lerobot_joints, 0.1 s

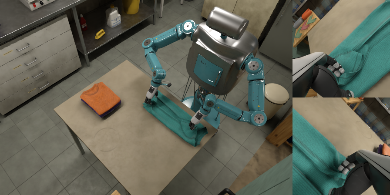R joints 57 41 -65 110 39 -84 61, 481 -173 33, -22 0 -98, 98 0 -22, 49, tips 15 15 124, 21 79 125, 4 79 125. L joints 51 42 -63 123 35 -92 67, 424 156 39, -22 0 -98, -98 0 22, 50, tips 15 -14 125, 21 -79 125, 4 -80 126. Torso joints 284. Base. Camera 1204 417 1381, -43 -39 -82, -70 72 2
{"right_j1.pos": 56.9, "right_j2.pos": 41.0, "right_j3.pos": -64.6, "right_j4.pos": 110.4, "right_j5.pos": 39.0, "right_j6.pos": -84.0, "right_j7.pos": 60.9, "right_grip.pos": 51, "right_thumb_x.pos": 14.9, "right_thumb_y.pos": 14.8, "right_thumb_z.pos": 124.2, "right_index_x.pos": 20.8, "right_index_y.pos": 79.0, "right_index_z.pos": 125.2, "right_middle_x.pos": 3.7, "right_middle_y.pos": 78.8, "right_middle_z.pos": 125.4, "left_j1.pos": 51.4, "left_j2.pos": 41.8, "left_j3.pos": -63.2, "left_j4.pos": 123.0, "left_j5.pos": 35.0, "left_j6.pos": -91.8, "left_j7.pos": 67.1, "left_grip.pos": 52, "left_thumb_x.pos": 15.1, "left_thumb_y.pos": -14.4, "left_thumb_z.pos": 124.7, "left_index_x.pos": 21.2, "left_index_y.pos": -78.9, "left_index_z.pos": 125.5, "left_middle_x.pos": 4.2, "left_middle_y.pos": -79.6, "left_middle_z.pos": 125.6, "t1.pos": 283.9, "forward.pos": 0.0, "left.pos": 0.0, "turn_left.pos": 0.0}

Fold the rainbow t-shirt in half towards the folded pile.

{"right_j1.pos": 56.1, "right_j2.pos": 41.7, "right_j3.pos": -64.7, "right_j4.pos": 112.7, "right_j5.pos": 38.5, "right_j6.pos": -84.9, "right_j7.pos": 62.1, "right_grip.pos": 51, "right_thumb_x.pos": 15.1, "right_thumb_y.pos": 14.8, "right_thumb_z.pos": 124.2, "right_index_x.pos": 20.8, "right_index_y.pos": 79.0, "right_index_z.pos": 125.2, "right_middle_x.pos": 3.8, "right_middle_y.pos": 78.9, "right_middle_z.pos": 125.4, "left_j1.pos": 50.0, "left_j2.pos": 42.8, "left_j3.pos": -63.6, "left_j4.pos": 126.1, "left_j5.pos": 34.0, "left_j6.pos": -92.8, "left_j7.pos": 68.6, "left_grip.pos": 52, "left_thumb_x.pos": 15.3, "left_thumb_y.pos": -14.7, "left_thumb_z.pos": 124.6, "left_index_x.pos": 21.2, "left_index_y.pos": -78.8, "left_index_z.pos": 125.4, "left_middle_x.pos": 4.3, "left_middle_y.pos": -79.7, "left_middle_z.pos": 125.6, "t1.pos": 283.9, "forward.pos": 0.0, "left.pos": -0.3, "turn_left.pos": 0.0}
